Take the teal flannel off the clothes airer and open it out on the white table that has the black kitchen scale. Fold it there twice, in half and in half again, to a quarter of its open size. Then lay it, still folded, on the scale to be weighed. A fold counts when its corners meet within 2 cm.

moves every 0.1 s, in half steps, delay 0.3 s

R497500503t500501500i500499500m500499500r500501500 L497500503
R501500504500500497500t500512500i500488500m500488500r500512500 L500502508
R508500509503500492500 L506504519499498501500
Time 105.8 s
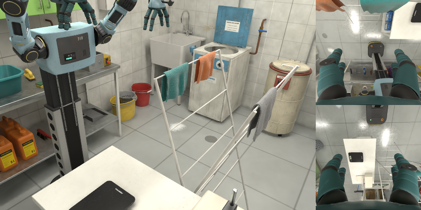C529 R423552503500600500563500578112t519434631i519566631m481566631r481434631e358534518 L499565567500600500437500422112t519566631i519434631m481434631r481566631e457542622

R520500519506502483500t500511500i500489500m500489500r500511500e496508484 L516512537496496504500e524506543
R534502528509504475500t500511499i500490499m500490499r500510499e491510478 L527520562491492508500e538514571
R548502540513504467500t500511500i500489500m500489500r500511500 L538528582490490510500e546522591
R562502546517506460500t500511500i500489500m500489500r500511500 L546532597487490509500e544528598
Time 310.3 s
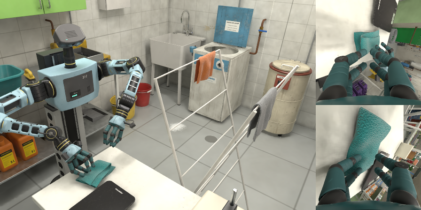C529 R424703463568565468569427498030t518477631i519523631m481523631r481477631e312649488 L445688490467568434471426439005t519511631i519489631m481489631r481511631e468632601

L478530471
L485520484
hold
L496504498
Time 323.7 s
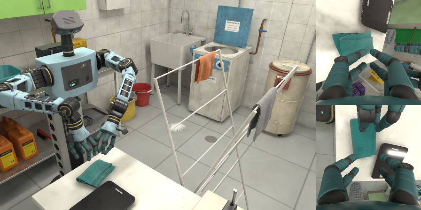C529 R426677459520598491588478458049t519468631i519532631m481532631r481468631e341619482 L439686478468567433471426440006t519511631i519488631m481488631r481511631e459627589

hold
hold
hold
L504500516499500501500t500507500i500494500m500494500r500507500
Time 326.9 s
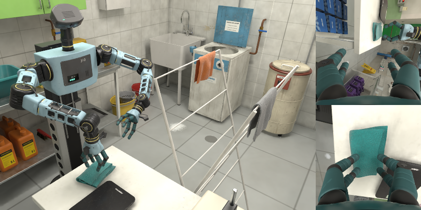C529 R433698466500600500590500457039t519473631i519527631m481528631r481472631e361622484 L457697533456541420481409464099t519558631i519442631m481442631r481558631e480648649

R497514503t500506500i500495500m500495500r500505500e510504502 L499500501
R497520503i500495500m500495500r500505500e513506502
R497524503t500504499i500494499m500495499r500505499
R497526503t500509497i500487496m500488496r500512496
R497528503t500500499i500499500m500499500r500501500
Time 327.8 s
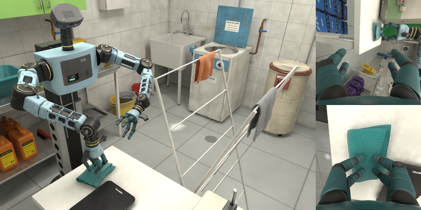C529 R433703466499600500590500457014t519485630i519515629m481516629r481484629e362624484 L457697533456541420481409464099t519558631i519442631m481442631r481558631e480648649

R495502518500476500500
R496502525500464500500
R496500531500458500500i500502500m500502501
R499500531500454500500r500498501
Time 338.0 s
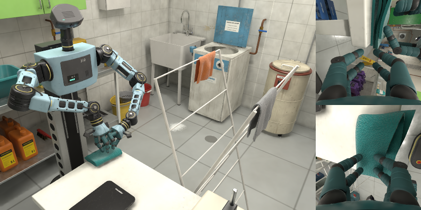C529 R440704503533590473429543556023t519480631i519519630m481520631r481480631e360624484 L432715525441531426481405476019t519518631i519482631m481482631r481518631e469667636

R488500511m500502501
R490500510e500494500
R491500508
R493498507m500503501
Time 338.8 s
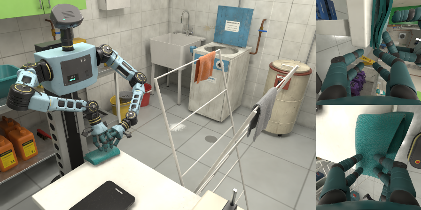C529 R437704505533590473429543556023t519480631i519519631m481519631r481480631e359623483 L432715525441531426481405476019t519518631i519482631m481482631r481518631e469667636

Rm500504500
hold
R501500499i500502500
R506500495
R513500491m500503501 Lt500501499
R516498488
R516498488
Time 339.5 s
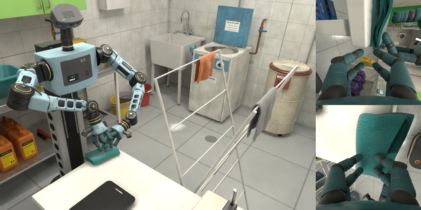C529 R437704505533590473429543556025t519480631i519521631m481520631r481480631e359623483 L432715525441531426481405476019t519518631i519482631m481482631r481518631e469667636

R512496489 Lt500500501
R507488493i500499500m500500501
R506476495499500499500m500499500
R515468489495500491500
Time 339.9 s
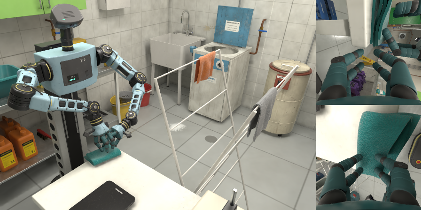C529 R440704503533591474429542556026t519480631i519522631m481522631r481480631e360623484 L432715525441531426481405476020t519519630i519482631m481482631r481518631e469667636

R528466480489500485500i500499500m500498500
R534472474487500483500m500498500
R534478474487500483500
R522486482m500499499
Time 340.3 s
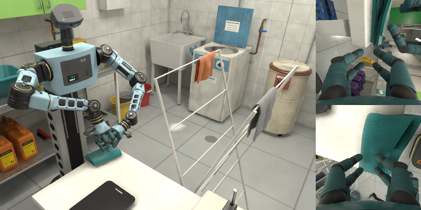C529 R442700501535589472430545556025t519480631i519521631m481522632r481480631e360622484 L432715525441531426481405476020t519519631i519482631m481482631r481518631e469667636

hold
R501496499497500497500
hold
hold
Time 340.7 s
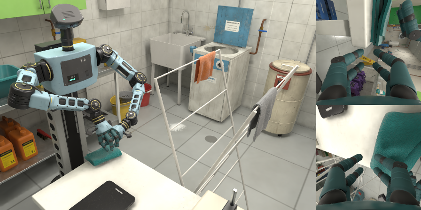C529 R447697497542584467434554553025t519480631i519520631m481520631r481480631e360621484 L432715525441531426481405476020t519518631i519482631m481482631r481518631e469667636

hold
R506502497497506497500
R513504493495512494500 L499498501500498500500
R525506488490522490500 L499498499500496500500
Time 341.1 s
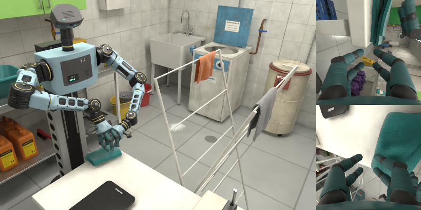C529 R447697497543584466435555552025t519480631i519520631m481520631r481480631e360621484 L432715525441531426481405476020t519518631i519482631m481482631r481518631e469667636

R533506483485528487500 L499498499500494500500
R536510483484530485500 L500500497500492500500
R532514487485528487500 L499500499500492500500
R520518492490518490500 L500500497500492500500
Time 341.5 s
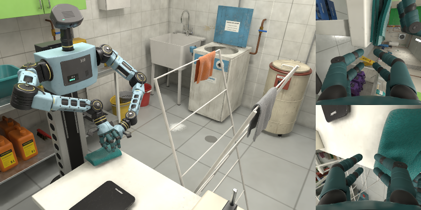C529 R450697495543581460441559555025t519480631i519520631m481520631r481480631e363623484 L432715525441531425481405476020t519518631i519482631m481482631r481518631e469667636

R510522499 L499498499500492500500
R500520503500504500500 L499498499500492500500
R494516505503502503500 L499498499500494500500
R493510507506500503500 L499500499500494500500
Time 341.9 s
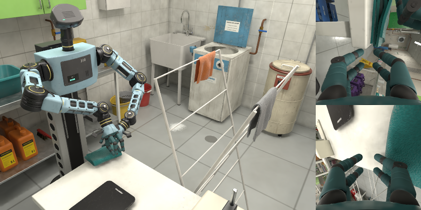C529 R455700493542575448453566558025t519480631i519520631m481520631r481480631e370626487 L432715524445531423482405475020t519518631i519482631m481482631r481518631e469667637

R493508510506500503500
R493508510506500503500
R491508508504500504500
R493506507
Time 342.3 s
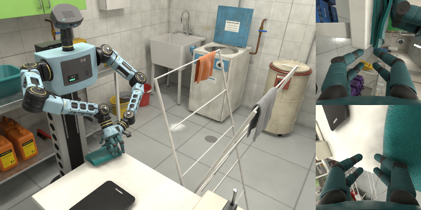C529 R454703493540576449453565560025t519480631i519520631m481520631r481480631e372628488 L432715523448531420483405474020t519518631i519482631m481482631r481518631e469667637

R494504505503500503500
hold
hold
R499500501
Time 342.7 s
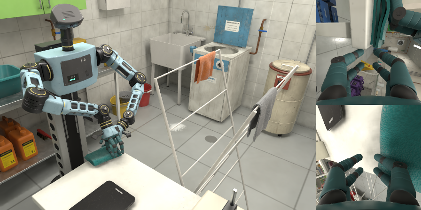C529 R453704494539578451452563561024t519480631i519520631m481520631r481480631e371628488 L432715523448531420483405474020t519518631i519482631m481482631r481518631e469668637

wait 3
R499500501501500501500
R499500501504500502500e504494502
R500502500507500505500
R500502500510500507500
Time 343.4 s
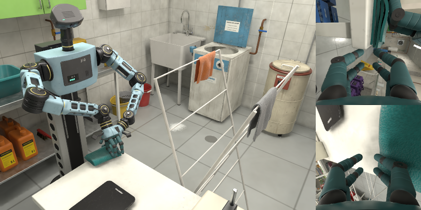C529 R453705495538579451451562562024t519480631i519520631m481520631r481480631e371629488 L432715523448531420483405474020t519518631i519482631m481482631r481518631e469668637

R500504500512500510500
R500504500512500510500
R500502500510500507500
hold
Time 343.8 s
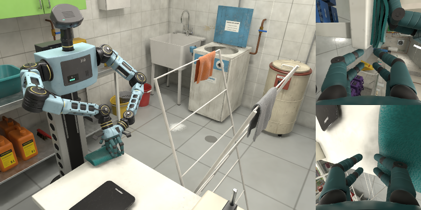C529 R453705495536582455450558564024t519480631i519520631m481520631r481480631e372628488 L432715523448531420483405474020t519518631i519482631m481482631r481518631e469668637

R499492501m500501501 L500498503
R497482503 L501498507
R491466511 L503498521500498500500
R482454522499500499500 L507496540t500505500i500494500m500494500r500506500
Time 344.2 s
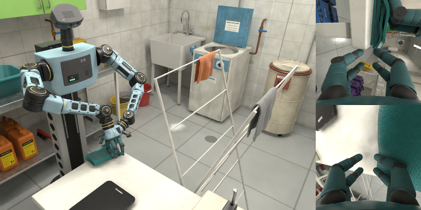C529 R453706494532585459447552567024t519480631i519520631m481520631r481480631e372627488 L432715523448531420483405474020t519518631i519482631m481482631r481518631e469668637

R467448541497500497500 L513488564500492500500t500510500i500489500m500490500r500510500
R454452559493500495500t500494500i500506500m500506500r500494500 L521476584500486500500
R442468576492500494500t500482500i500518500m500517500r500482500 L529464599500476500500i500494500m500494500
R435486582490500493500 L534458605500472500500
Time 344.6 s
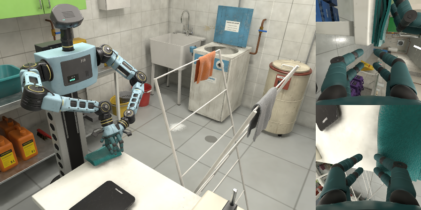C529 R452700496533585459448553567024t519480631i519520631m481521632r481480631e371625488 L433714527449531420484405474025t519521632i519480631m481480631r481520631e469667640

R429502582489500491500e510504505 L531460589499474501500
R423514576486500491500m500506499 L523470566499480501500
R416524559485500490500 L513482537
R411534542483500488500
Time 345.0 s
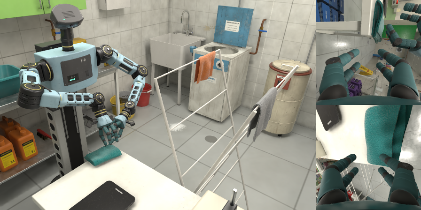C529 R443695508536582455450558564054t519464631i519534631m481534632r481465632e368623486 L439709543460532414487405471040t519528632i519472631m481473631r481528631e471662657

R417542525485500487500
R430548513488500490500 L497498500
R456544505492500494500
R479534501
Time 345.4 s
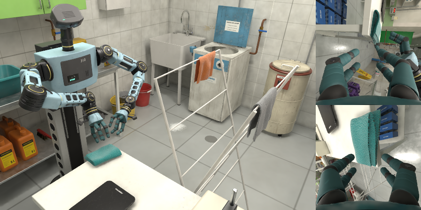C529 R429699517541575448454566559060t519462631i519538631m481538631r481462631e369626487 L441706549466531411489405471040t519528632i519472631m481472631r481528631e469659668

R494522500
hold
hold
hold
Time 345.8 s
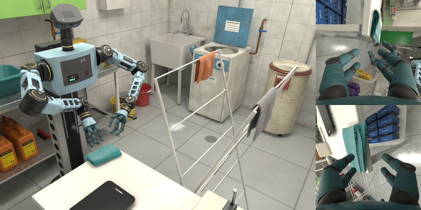C529 R422706518544571445456571555060t519462631i519538631m481538631r481462631e369631487 L441706549466531411489405471040t519528632i519472631m481472631r481528631e469659668

hold
R503500492
R512504481
R523510465
R529514454499498499500
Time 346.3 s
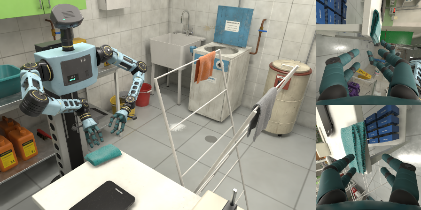C529 R423707518544571445456571555060t519462631i519538631m481538631r481462631e369632488 L441706549466531411489405471040t519528632i519472631m481472631r481528631e469659668

R527518456
R523522463
R512524478500498500500e486518497
R505524490500496500500e485526498
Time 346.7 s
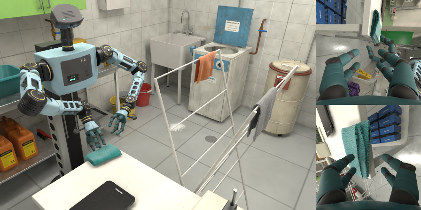C529 R427709512544571445456571555060t519462631i519538631m481538631r481462631e368631487 L441706549466531411489405471040t519528632i519472631m481472631r481528631e469659668

R494518500500492500500e475524493
R487510504501486499500e468516492
R477504508501478499500e451508485
R474502508500472500500r500501500e440510485
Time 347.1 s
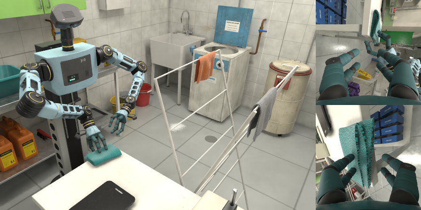C529 R429713509545571446455571554060t519462631i519538631m481538631r481462631e365634486 L441706549466531411489405471040t519528632i519472631m481472631r481528631e469659668

R474502508500472500500e440510488
R481500506500478500500t500501500r500502500e448510491
R488500505500486500500e466504493
Rt500502500r500503499e485504498
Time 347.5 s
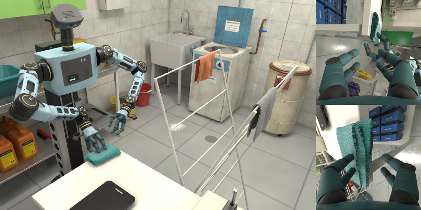C529 R426714510552571452449571549061t519461631i519538631m481538631r481460631e359636484 L441706549466531411489405471040t519528632i519472631m481472631r481528631e469659668

R497500503
Rt500506500i500495500m500495500r500506500
hold
Rm500495500
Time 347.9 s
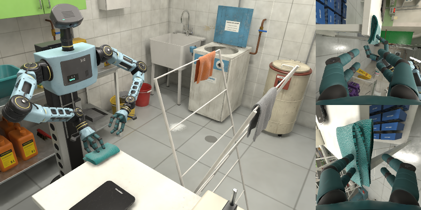C529 R424714510555571456445571544060t519461631i519538631m481538631r481461631e353637483 L441706549466531411489405471040t519528632i519472631m481472631r481528631e469659668

R497500500i500496500m500496500r500505500
Rt500509499i500488498m500488498r500513498
Rt500514498i500481496m500481496r500521496
Rt500516497i500480495m500480495r500523495
Rt500514497i500485496m500485496r500520495
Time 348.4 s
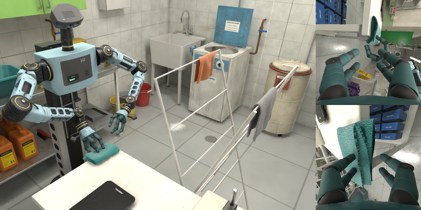C529 R424714510555571456445571544052t519465631i519533631m481533631r481464631e352637483 L441706549466531411489405471040t519528632i519472631m481472631r481528631e469659668

R499502499t500511498i500492498m500492498r500516496
R500502497t500507499i500498500m500499501r500511498
R502502496t500507499i500498500m500499501r500511498
R503500494t500509499i500495499m500496500r500514497
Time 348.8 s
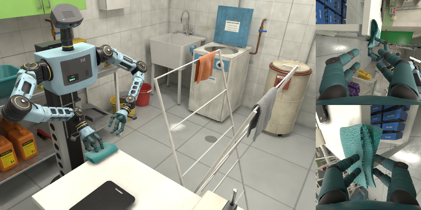C529 R424713510556570456445571544023t519475629i519515627m481514627r481476629e352637483 L441706549466531411489405471040t519528632i519472631m481472631r481528631e469659668

R505500493t500510498i500491498m500493498r500516496
R505500493t500511497i500489496m500490496r500518495
R504500496t500511497i500488496m500490496r500517495
R504500496t500511497m500491497r500517495
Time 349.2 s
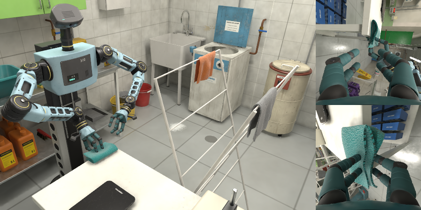C529 R425712510556570456445571544022t519478630i519516628m481515628r481478630e352636483 L441706549466531411489405471040t519528632i519472631m481472631r481528631e469659668

R504498496i500490497m500491497
R505498493t500511497m500491497
R505498493m500490497r500517494
R507498493t500511497i500491498
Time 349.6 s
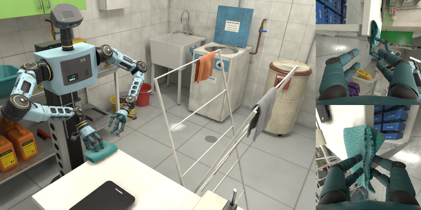C529 R425711510555570456445571544014t519481629i519511627m481511627r481482630e352636483 L441706549466531411489405471040t519528632i519472631m481472631r481528631e469659668

R507498493
R507498493i500490497r500517493
R507498493t500512496m500490496
Rr500517493
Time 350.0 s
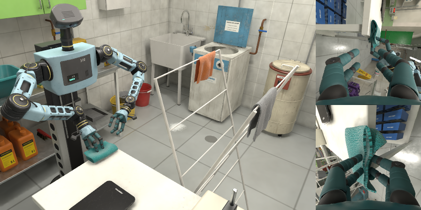C529 R426711509555570456445571544012t519482630i519510627m481510627r481483630e352635483 L441706549466531411489405471040t519528632i519472631m481472631r481528631e469659668

R505500493
R503500494r500517493
hold
hold
